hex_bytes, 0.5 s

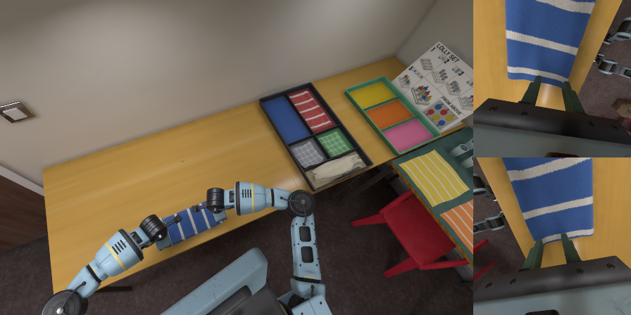R -42 1086 282, 0 100 0, -41 0 91, 36. L -255 1086 177, 0 100 0, 41 0 -91, 42. Base. Camera 1943, 4 89 46, 100 -4 0

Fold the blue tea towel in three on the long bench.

8007F3832800800800A357FF800824800800800AD4800800800
